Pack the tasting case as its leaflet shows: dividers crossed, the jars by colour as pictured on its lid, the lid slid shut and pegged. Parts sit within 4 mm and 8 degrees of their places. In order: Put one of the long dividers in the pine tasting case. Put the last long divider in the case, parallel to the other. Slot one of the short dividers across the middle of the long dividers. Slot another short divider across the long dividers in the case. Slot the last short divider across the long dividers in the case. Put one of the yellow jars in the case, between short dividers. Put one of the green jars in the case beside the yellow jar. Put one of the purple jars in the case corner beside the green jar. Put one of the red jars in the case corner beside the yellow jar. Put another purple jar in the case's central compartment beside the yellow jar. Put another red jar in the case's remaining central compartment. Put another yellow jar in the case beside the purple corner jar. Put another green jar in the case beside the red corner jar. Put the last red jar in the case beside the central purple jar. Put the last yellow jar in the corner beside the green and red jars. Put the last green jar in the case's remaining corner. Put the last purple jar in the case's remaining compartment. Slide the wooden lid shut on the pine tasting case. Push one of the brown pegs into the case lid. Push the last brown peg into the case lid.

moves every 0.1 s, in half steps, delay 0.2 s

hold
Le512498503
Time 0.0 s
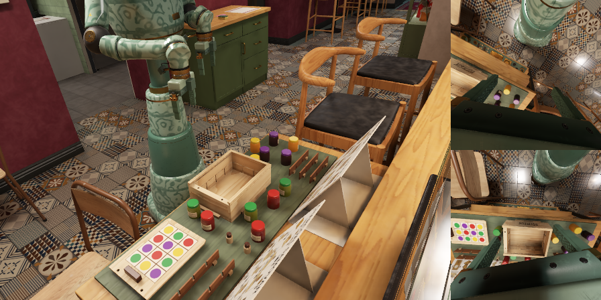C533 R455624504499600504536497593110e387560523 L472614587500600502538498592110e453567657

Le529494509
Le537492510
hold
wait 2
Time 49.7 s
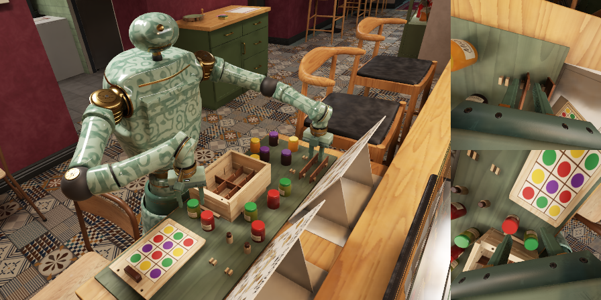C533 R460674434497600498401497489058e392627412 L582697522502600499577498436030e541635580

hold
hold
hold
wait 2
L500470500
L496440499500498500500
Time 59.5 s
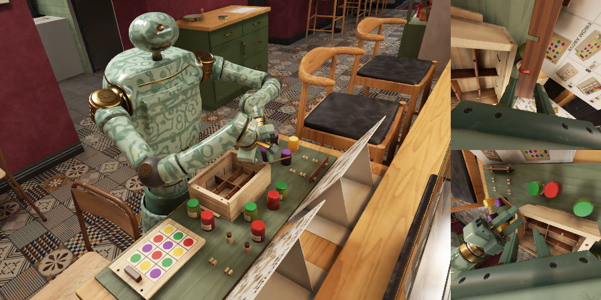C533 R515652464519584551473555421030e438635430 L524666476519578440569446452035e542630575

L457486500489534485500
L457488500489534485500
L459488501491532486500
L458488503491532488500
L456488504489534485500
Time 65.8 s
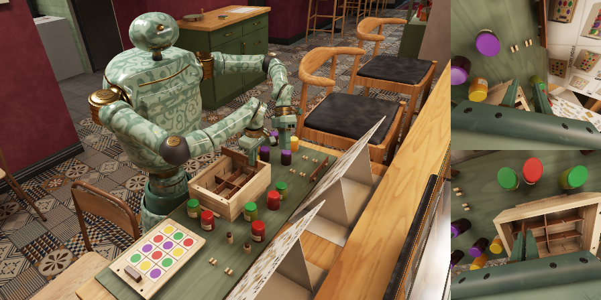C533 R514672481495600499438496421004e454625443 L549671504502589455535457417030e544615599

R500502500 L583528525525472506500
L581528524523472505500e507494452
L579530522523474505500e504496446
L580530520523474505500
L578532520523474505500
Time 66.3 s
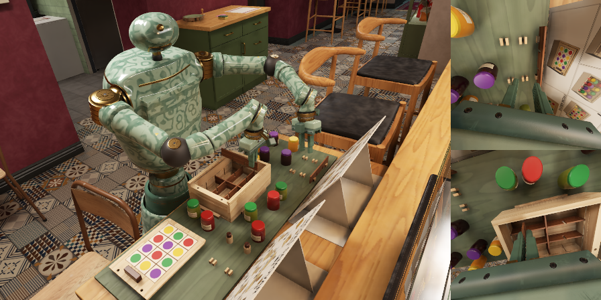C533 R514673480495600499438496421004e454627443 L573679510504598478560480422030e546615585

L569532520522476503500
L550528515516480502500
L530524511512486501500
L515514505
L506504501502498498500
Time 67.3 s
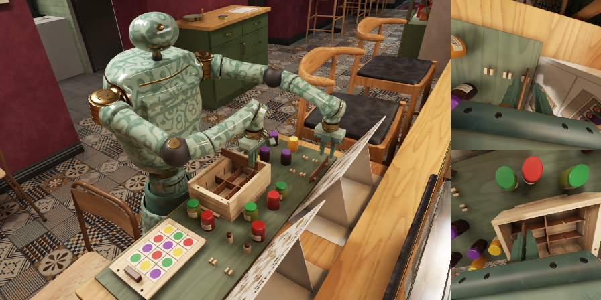C533 R514673480495600499438496421004e454627443 L591689515501600499577498436030e544619566

R503512495
R505514497498500498500
R502520500497500495500
R500538500495498493500
R498552500494496490500
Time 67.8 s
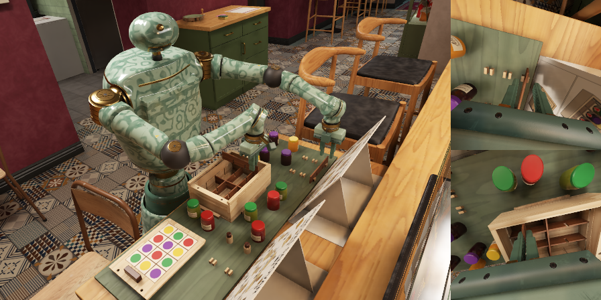C533 R514677480495600499438497422004e453630444 L591688515502600499577498436030e544619566

R498542500
R498522502
R500508502498502498500
R500504502500506500500
R500504502500508500500
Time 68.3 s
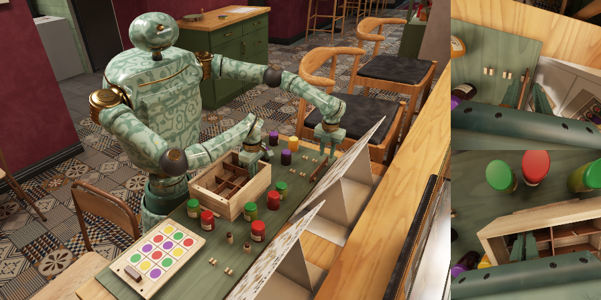C533 R514687480501600496439497421004e451637445 L591689515501600499577498436030e544619566

R500502502498506498500
R500500502498500498500
R500502500498498498500
R498504500500496500500
R498506500
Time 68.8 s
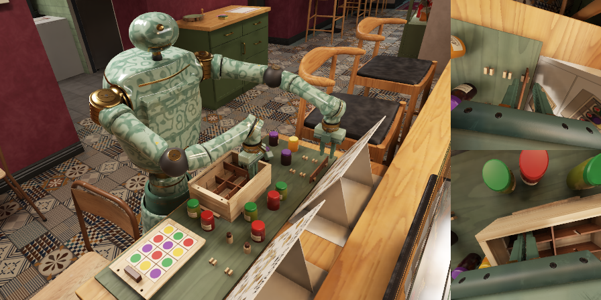C533 R514688480501600495437497423004e451637445 L591688515501600499577498436030e544619566

R500512500
R500522502498500498500
R500520502
R500510500500500500500 L498502500
R498504500 L500512502
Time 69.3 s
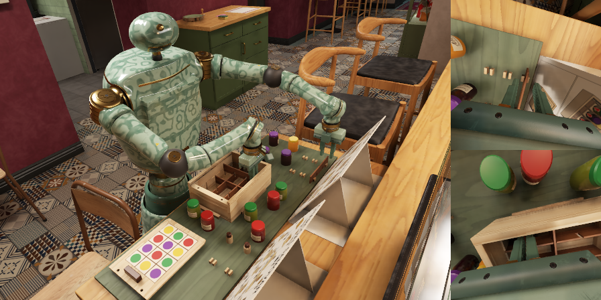C533 R514691480501600495438497422004e450640446 L591689515501600499577498436030e544619566

R496504499 L502524502
R498510500 L500530500
R498514502 L498530500
R498516502 L500522500500500498500
R498514502 L500514500
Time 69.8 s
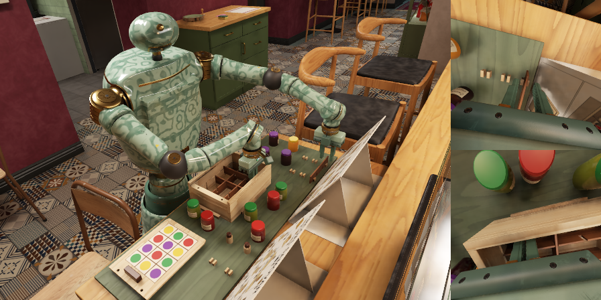C533 R514693480501600496437497422004e450641446 L592693515501600499577498436030e543621564

R498510502
hold
hold
L500500502500500500470
hold
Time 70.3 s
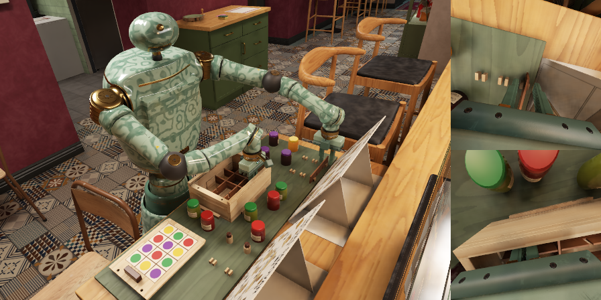C533 R514696480501600495438497422004e449642447 L592697515502600499577498436030e542623563

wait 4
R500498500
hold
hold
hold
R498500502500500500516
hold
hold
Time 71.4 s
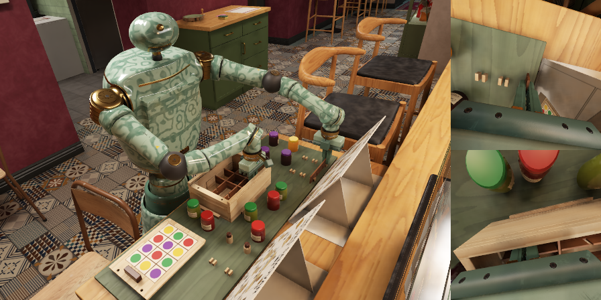C533 R514696480501600495438497422004e449642447 L592697515502600499577498436004e542623563

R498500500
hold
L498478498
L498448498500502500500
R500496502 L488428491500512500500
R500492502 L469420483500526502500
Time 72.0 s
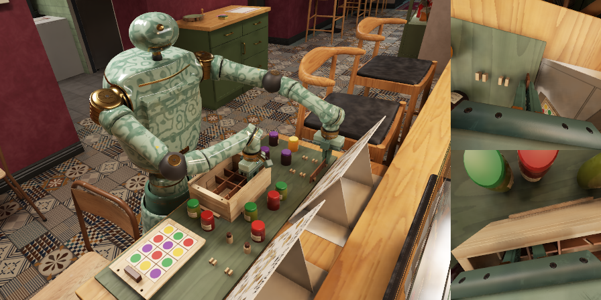C533 R514697480501600495438497422020e449642447 L591696515502600500577498436004e542623564

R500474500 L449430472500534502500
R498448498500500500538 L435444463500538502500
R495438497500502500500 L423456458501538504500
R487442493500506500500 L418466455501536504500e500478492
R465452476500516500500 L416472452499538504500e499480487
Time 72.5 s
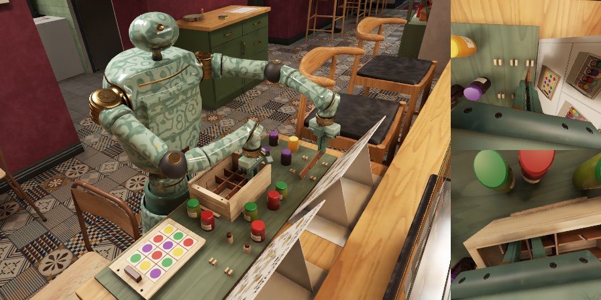C533 R514691480501600495437497422025e450639446 L582678509502600499560498420005e545614570

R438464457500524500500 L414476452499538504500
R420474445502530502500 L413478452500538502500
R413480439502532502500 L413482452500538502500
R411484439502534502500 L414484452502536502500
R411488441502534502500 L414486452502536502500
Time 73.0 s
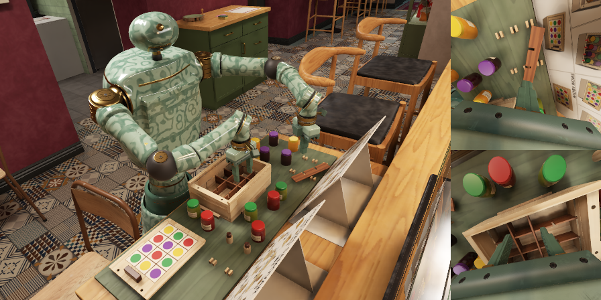C533 R502679472501600495426497433058e442631432 L561670497499600499529499404000e544610566

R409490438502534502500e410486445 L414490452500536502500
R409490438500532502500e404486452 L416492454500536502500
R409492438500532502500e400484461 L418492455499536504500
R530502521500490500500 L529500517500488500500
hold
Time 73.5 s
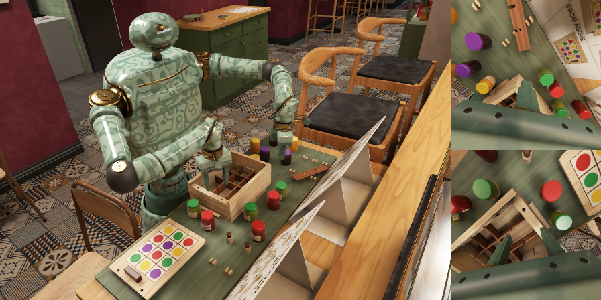C533 R475676454500600496408498462058e413626414 L536667483497600500492500400000e540609552

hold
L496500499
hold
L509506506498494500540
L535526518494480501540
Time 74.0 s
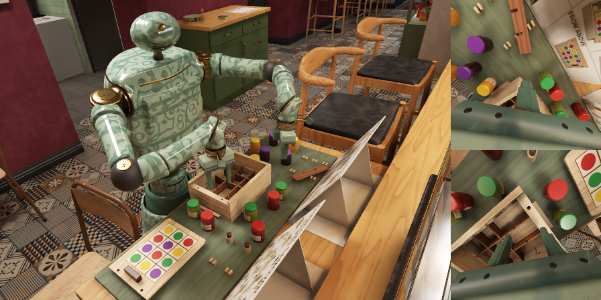C533 R482676458499600496411498455058e423627418 L542668486498600500500500400000e542609557

L549540521491470502540
L550546522491466502519
L550548524490466500500
L548552523490468500500
L541550519491470502500
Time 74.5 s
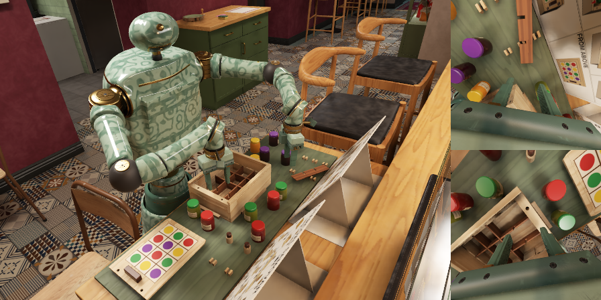C533 R482676458500600496411498455058e422627418 L551676490497600493522494403050e544616564

L526542512494476501500
L513528505494484499500
L504512501
hold
hold
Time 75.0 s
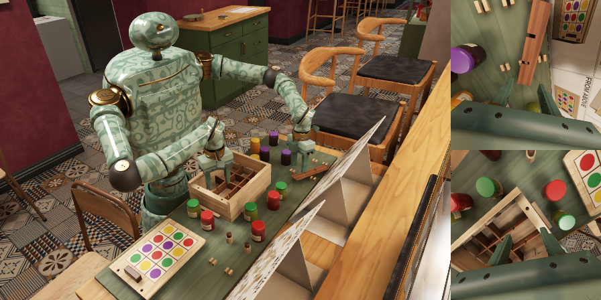C533 R482676458500600496411498455058e422627418 L559687493499599487542488410050e544621569

L500516500511496498500
L502532498521494497500
L501536496519494496500
L500532498511496498500
L500528502
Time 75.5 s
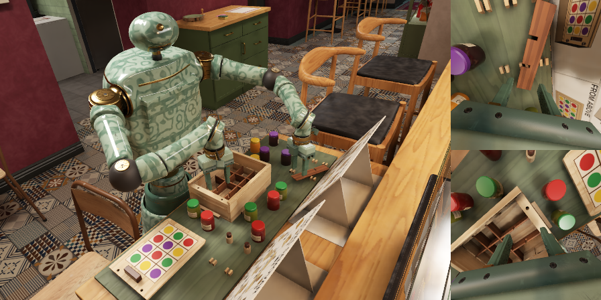C533 R482676458500600496411498455058e422627418 L559691493500600494545494411050e542622564

R500498502 L500524502502500498500
hold
L500502500
hold
L500500502500500500460
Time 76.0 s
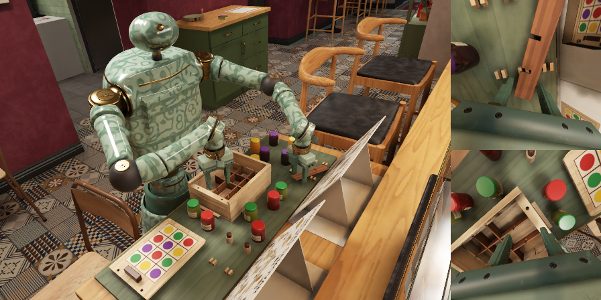C533 R482676458500600496411498455058e423627418 L560698493501600499546499411050e540625559

L500500502500500500460
L498498500500500500462
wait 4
L500498502
L501500504
hold
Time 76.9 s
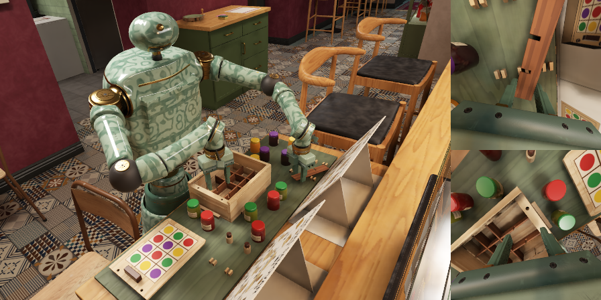C533 R482676458500600496411498455058e422627418 L560698493501600499546499411035e540625559

hold
L500498502
hold
R502496500502498498472 L500494502
R518486502508488494500 L498468502498500500500
R534476504515478487500 L494438501496502499500
R541470507520472486500 L475428494486510499500e518462537
